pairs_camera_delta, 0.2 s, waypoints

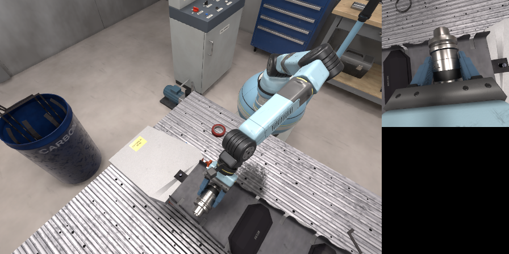R 63 248 739, -40 85 33, -78 -51 36, 56. Camera 836, 0 -58 -81

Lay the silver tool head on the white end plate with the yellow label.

position x=-32 y=-30 z=+7 rotation rx=-0.4 ry=-0.3 rz=+0.2 grip=-10
